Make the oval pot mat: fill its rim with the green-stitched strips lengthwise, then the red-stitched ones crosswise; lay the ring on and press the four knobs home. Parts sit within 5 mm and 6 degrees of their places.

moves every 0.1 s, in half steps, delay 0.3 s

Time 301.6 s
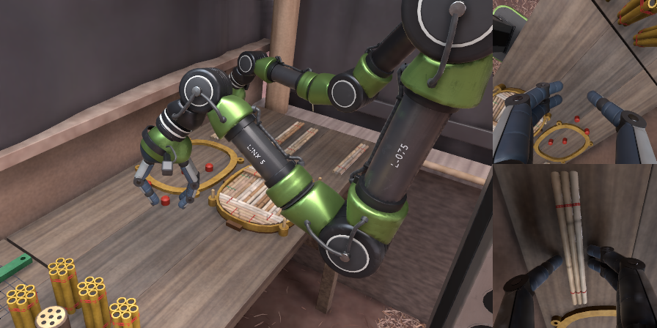C532 R498668578500600499585500447036t500473645i512526646m488526647e575605509 L470630421500600501400500492036t500527645i512474647m488474646e551618383

Ri500499500m500499500
Rt500503500i500499500m500498500
Ri500498500
R503500497500498500500
hold
Rt500503499i500498499m500498499
R501500499
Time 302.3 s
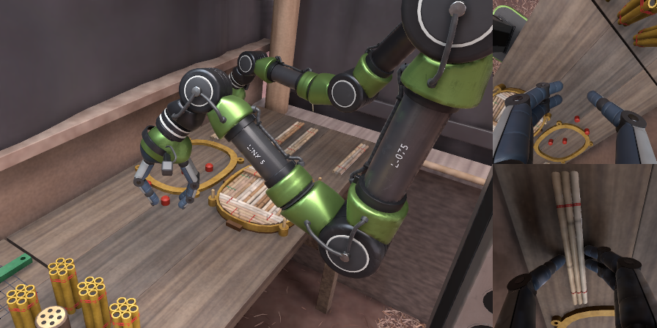C532 R498668578500600499585500447027t500477645i512522647m488522647e575605509 L470630421500600501400500492036t500527645i512474647m488474646e551618383

hold
R501498499
R503496497
R510488496
R517480492
R534478487
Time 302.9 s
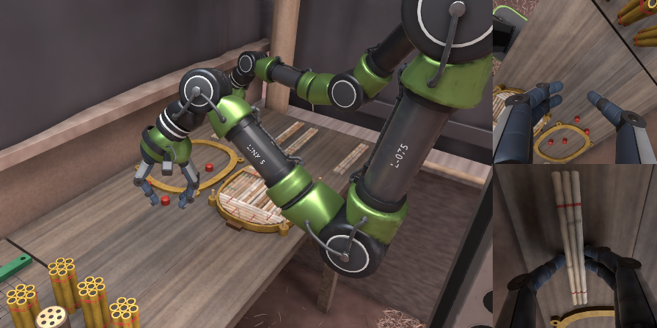C532 R498668578500600499585500448026t500478645i512521646m488522646e575605509 L470630421500600501400500492036t500527645i512474647m488474646e551618383

R550480481500502500500
R566486474
R577492472
R585496470500502500500
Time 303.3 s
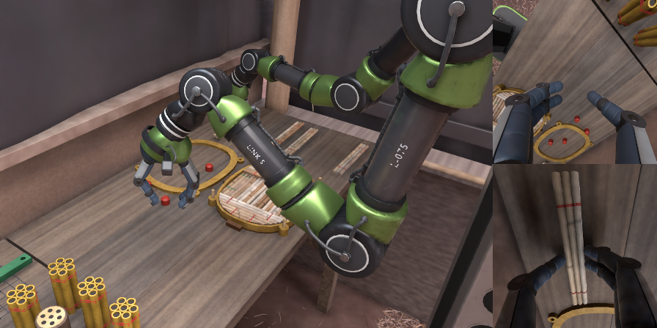C532 R502665577500600499585500448026t500478645i512521646m488522646e579607507 L470630421500600501400500492036t500527645i512474647m488474646e551618383

R586498469
R586498469500502500500
R587498468
R589498469
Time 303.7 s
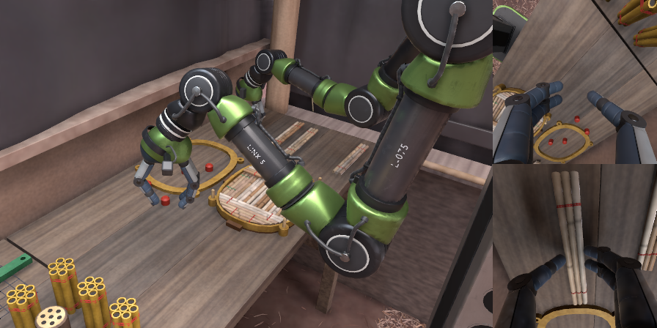C532 R514664573499600499585500447026t500478645i512521646m488522646e588612500 L470630421500600501400500492036t500527645i512474647m488474646e551618383

R589498469500502500500
R583498469
R576498470
R563500474
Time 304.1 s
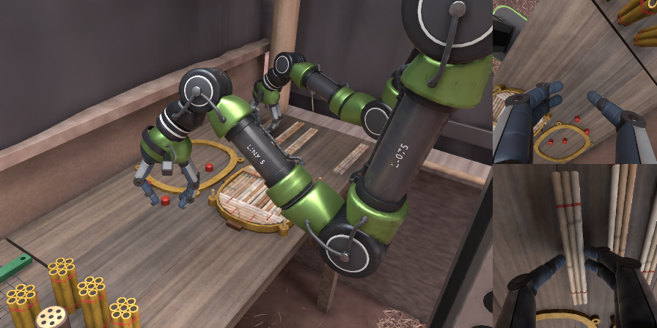C532 R528664568499600499584500446026t500478645i512521646m488522646e597616492 L470630421500600501400500492036t500527645i512474647m488474646e551618383

R550502481
R532506487
R519508494
R507510496
